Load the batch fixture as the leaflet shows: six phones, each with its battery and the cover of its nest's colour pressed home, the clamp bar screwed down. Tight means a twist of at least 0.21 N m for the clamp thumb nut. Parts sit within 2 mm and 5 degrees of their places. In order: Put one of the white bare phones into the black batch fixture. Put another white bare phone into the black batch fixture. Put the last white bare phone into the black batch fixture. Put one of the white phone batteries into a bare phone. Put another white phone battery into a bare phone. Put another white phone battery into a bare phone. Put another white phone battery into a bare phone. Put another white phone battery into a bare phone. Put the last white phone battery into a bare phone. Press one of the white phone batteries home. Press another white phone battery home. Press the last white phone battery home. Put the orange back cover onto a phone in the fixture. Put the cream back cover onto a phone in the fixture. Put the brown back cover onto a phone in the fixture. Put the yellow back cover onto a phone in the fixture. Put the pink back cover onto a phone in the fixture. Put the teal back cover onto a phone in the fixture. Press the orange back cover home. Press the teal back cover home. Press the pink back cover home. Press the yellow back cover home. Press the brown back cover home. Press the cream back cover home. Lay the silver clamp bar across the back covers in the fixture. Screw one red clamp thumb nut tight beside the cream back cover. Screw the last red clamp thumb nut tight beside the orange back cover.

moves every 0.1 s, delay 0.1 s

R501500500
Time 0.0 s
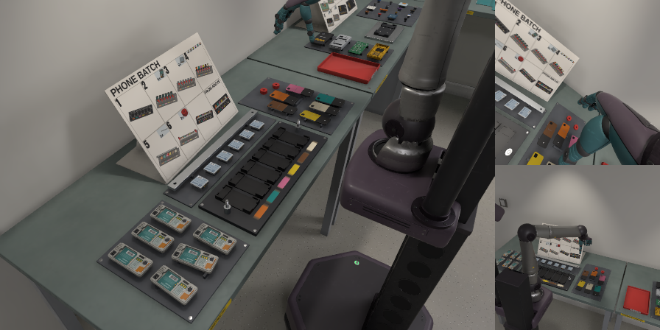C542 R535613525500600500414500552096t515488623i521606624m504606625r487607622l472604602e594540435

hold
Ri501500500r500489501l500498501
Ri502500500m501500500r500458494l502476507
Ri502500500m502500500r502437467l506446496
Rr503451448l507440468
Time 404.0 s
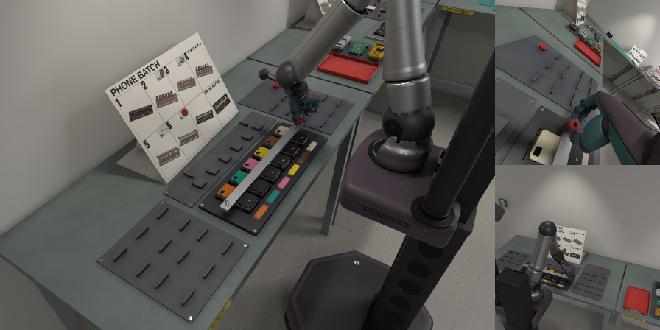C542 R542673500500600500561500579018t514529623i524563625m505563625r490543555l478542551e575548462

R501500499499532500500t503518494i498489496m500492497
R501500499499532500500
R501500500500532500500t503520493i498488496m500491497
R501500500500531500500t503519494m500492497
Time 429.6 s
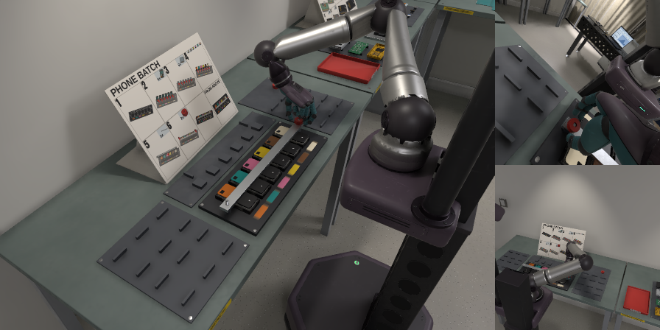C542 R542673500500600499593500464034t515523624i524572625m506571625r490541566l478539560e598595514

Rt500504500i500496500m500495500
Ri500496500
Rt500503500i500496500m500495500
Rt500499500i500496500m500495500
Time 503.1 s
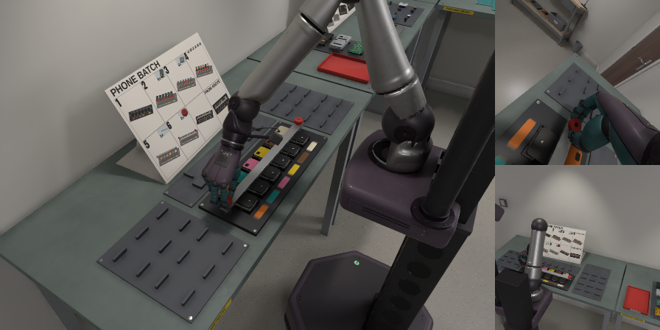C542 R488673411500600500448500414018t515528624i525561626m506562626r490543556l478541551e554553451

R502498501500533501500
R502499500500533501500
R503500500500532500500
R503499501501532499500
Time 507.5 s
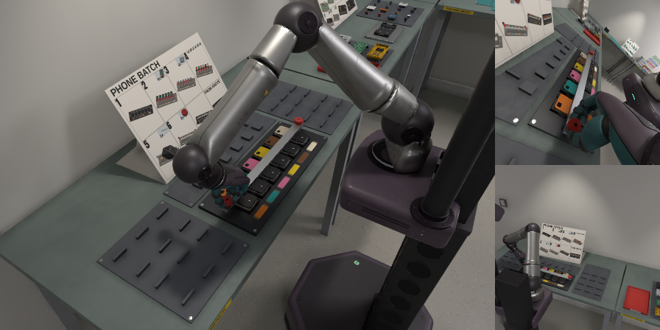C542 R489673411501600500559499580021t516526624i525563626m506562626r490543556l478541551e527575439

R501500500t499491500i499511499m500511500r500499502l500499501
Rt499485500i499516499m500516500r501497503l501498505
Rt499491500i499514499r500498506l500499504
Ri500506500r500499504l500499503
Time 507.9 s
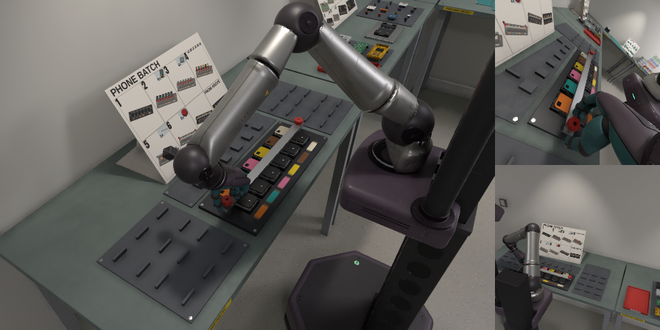C542 R489673411501600500559500581046t516515625i524577626m506576626r490540559l478540554e527575439

Rm501502500l500499504
Rt500501500i500499500r500500502l501499504
Rr500500502
Rr500500502
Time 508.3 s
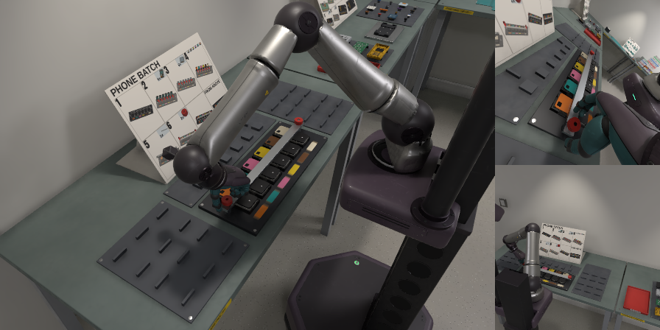C542 R489673411501600500559500581050t515514624i524580625m507579626r490540563l479539558e527575439

Rr500500502l500500501
Rr500500502
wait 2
R501498501500495500500
R501498501500490500500
R501497501500482500500
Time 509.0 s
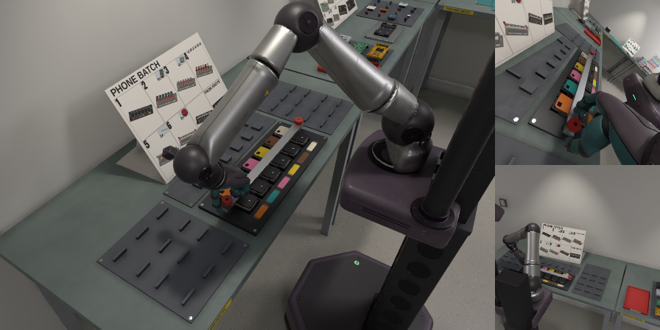C542 R489673411501600500558500581050t515514624i524579625m507579626r490540565l479539560e527574439

R502498500500475500500
R502497500500466501500
R502497500500460501500
R501497501500456501500
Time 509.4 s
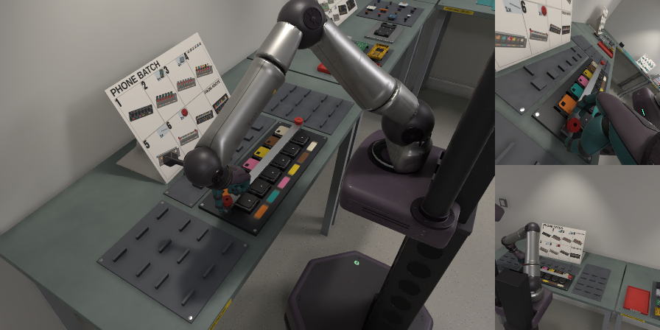C542 R489673411501600500536500593050t515514624i524579625m507579626r490540565l479539560e529572439

R501498501500455500500
R501499500500454500500
R501499500500454500500
R501499499500454500500
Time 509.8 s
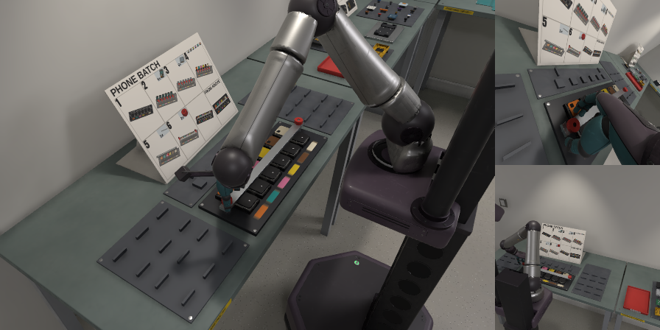C542 R489672412501600500486500599050t515514624i524579625m507580626r490540565l479539560e535566441

R501499500500454501500
R501499499500454501500
R502499500500454501500
R502499500500455500500
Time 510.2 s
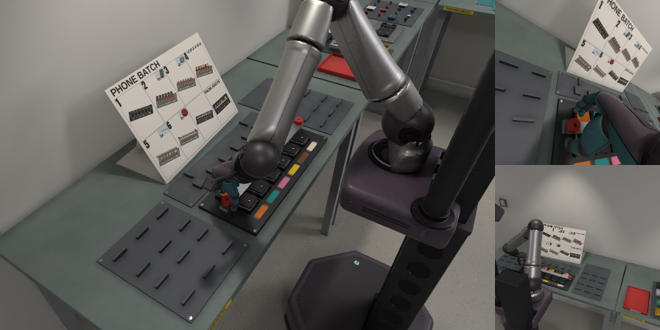C542 R488672411501600500438500579050t515514624i524579625m507580626r490540565l479539560e542561446

R502499500500455500500
R502499501500455500500
R502499500500454500500e523492526
R502499501499454501500
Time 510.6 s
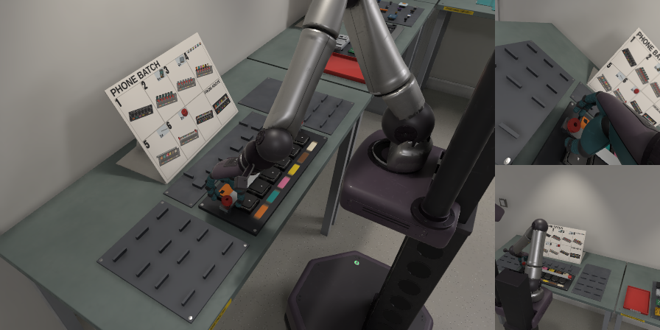C542 R488672411501600501407500538050t515514624i524579625m507580626r490540565l479539560e550556453

R502499501499454501500
R501499501499454500500
R502500501499456500500
R500499501499463500500
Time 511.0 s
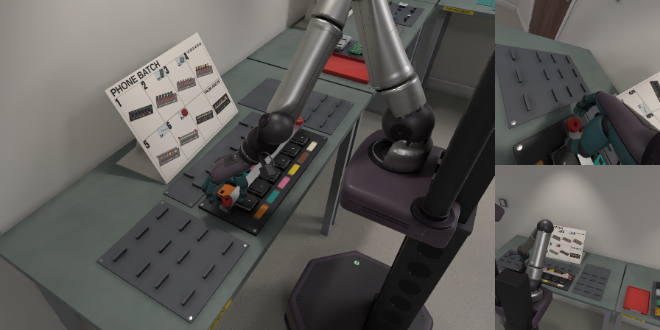C542 R489673411500600501401500486050t515514624i524579625m507580626r490540565l479539560e556555460

R500499501499472501500e505486466
R499497500499478501500
R499497500499481501500
R501497501500481500500
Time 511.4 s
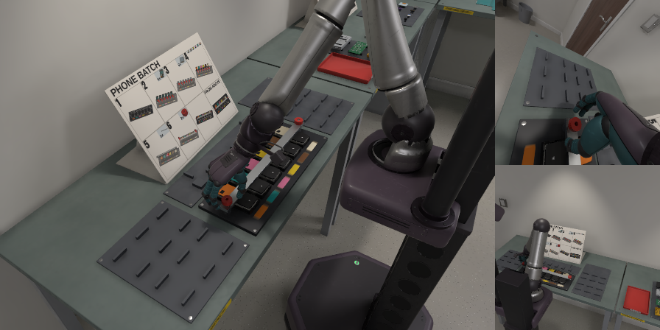C542 R489673411500600501413500450050t515514624i524579625m507580626r490540565l479539560e559551452

R501498501500474500500
R502499501500465500500
R502500500500458500500
R502500501500455499500
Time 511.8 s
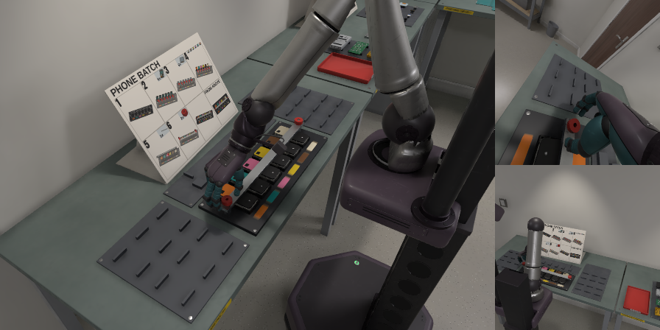C542 R488672411499600500430500428050t515514624i524579625m507580626r490540565l479539560e557550446

R502499501500454499500
R502499501500454500500
R502499501500454500500
R501500501500455500500e473519501
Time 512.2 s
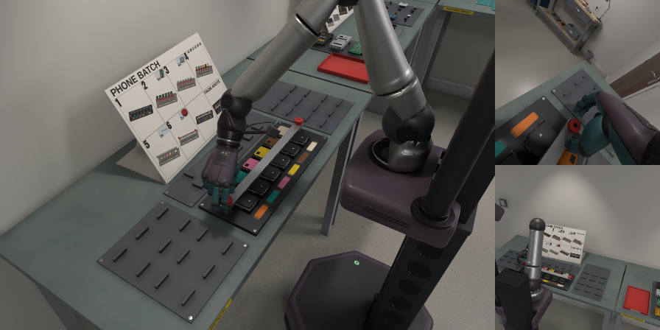C542 R488672411499600500475500403050t515514624i524579625m507580626r490540565l479539560e550555448

R501500501500455499500
R501500501500455499500
R501499500500454499500
R501499500500454500500
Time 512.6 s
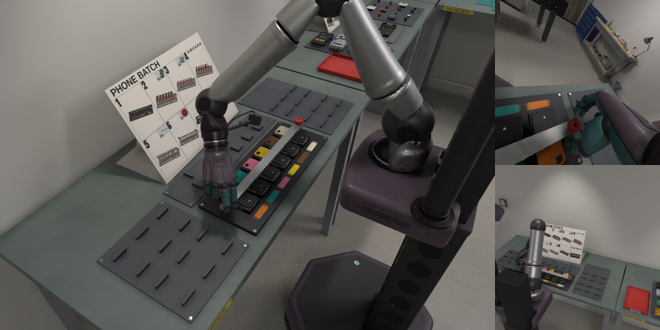C542 R489672411499600500527500404050t515514624i524579625m507580626r490540565l479539560e541561449

R501499500500454500500
R501499500500455500500e479519486
R501499500500455500500
R501499500500455500500
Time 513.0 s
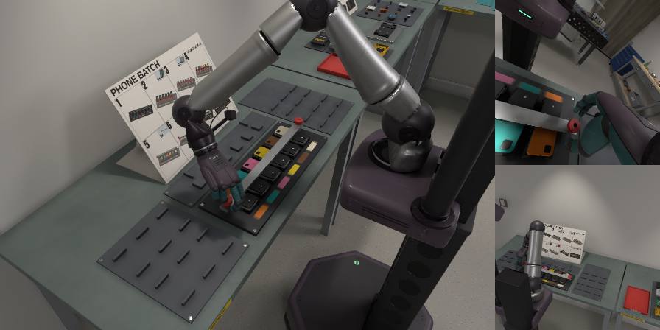C542 R488672411499600499571500430050t515514624i524579625m507580626r490540565l479539560e534567446

R501500500500454500500
R501501500501455500500t500505500i500495500m500494500
R501502500501459500500
R501502500501465500500t500505500i500495500
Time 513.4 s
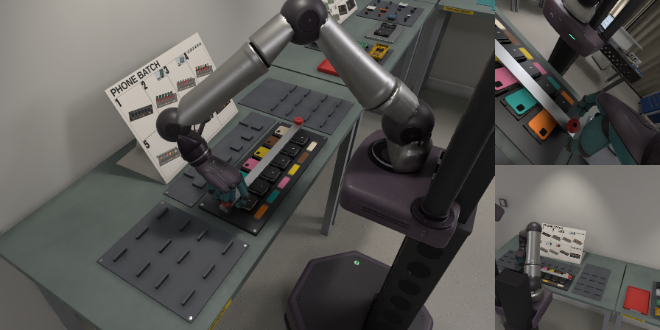C542 R488672411500600499597500475048t515515624i524578625m507578626r490540565l479539560e529572441

R501502500500472500500t500506499m500497499
R501501500500479500500t500501500m500499500
hold
R501500500500494500500
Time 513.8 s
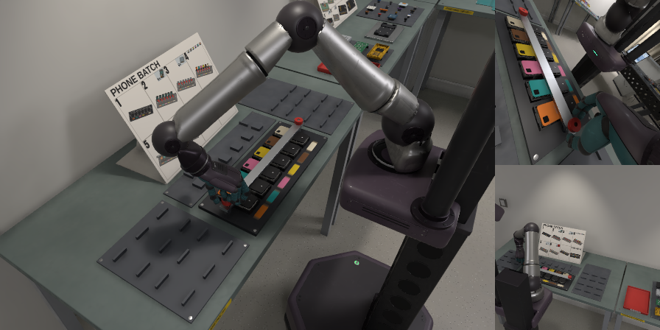C542 R488673411500600499599500510036t515522624i524573625m507573625r490540565l479539560e527574437

hold
hold
hold
Rt500505500i500495500m500494500
hold
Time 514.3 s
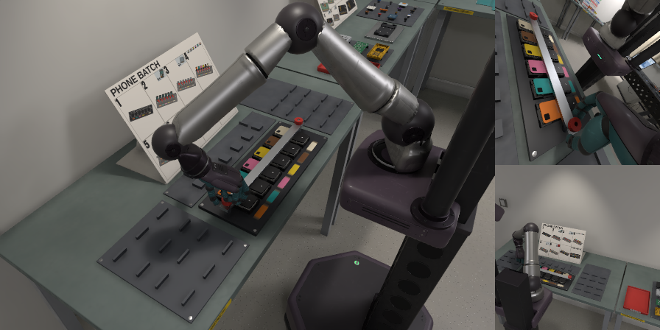C542 R488674411500600499599500516038t515520624i524573625m507573626r490540565l479539560e527574436

Rt500505500i500495500m500494500
Rt500504500i500495500m500494500
Rt500504500i500495500m500494500
Rt500505500i500495500m500494500
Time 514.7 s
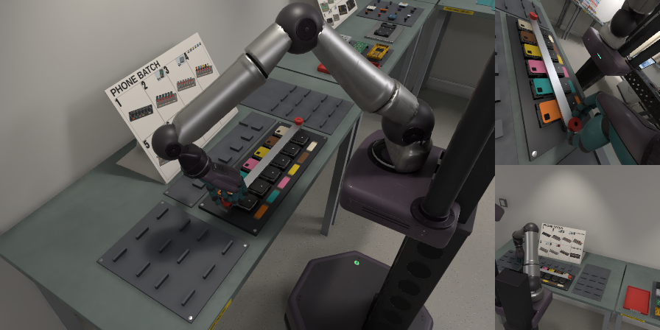C542 R488674411500600499599500516025t515526625i524567625m507565626r490540565l479539560e527574436

Rt500501500i500499500m500498499
Rt501513496i499495498m499493496r500500499l500501499
Rt502524492i498489496m499488494r500500497l501500497
Rt503531488i498485495m499484493l501501497
Rr500500497
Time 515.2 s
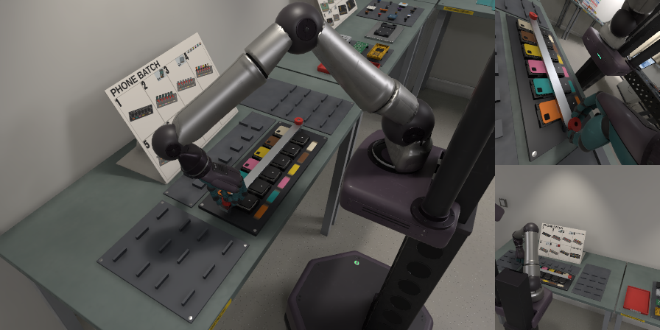C542 R488674411500600499599500516020t515529624i524564625m506563625r490540564l479539558e527574436

Ri497485495m499484493r500500497l501500498
Rt503527490i497487496m499486494l500500498
R502498500500502500500t502521493i498490497m500488495r500500497l500500498
R502498500500506500500l500500498
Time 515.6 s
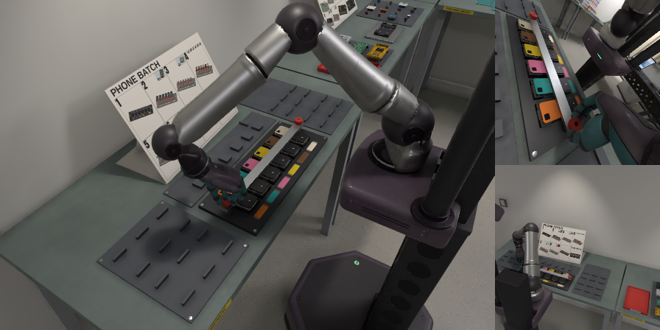C542 R488674411500600499599500516019t515529624i524564625m505563625r490540561l479539555e527574436

R502498500500512500500r500501497l500501498
R502499501500518500500l500501498
R502499501500523500500
R502498501500527500500
